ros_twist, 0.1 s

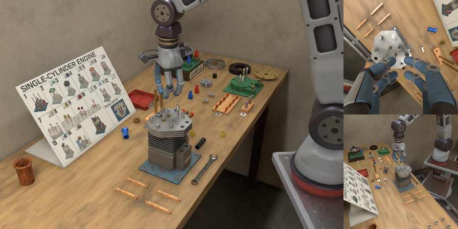R 710 -226 253, 0 0 -100, 38 -92 0, 16, tips 18 -17 146, 18 15 146, -18 15 145, -18 -15 146. Base. Camera 755 753 761, -5 -85 -52, -100 6 0

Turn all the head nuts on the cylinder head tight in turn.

twist: {linear: {x: -0.012, y: 0.118, z: 0.043}, angular: {x: 0.01, y: -0.04, z: -1.68}}
gripper: {position: 0.023}
thumb: {thumb_x: 0.000, thumb_y: 0.000, thumb_z: 0.000}
index: {index_x: 0.000, index_y: 0.000, index_z: 0.000}
middle: {middle_x: 0.000, middle_y: 0.000, middle_z: 0.000}
ring: {ring_x: 0.000, ring_y: 0.000, ring_z: 0.000}
cmd_vel: {linear: {x: 0.000, y: 0.000}, angular: {z: 0.00}}
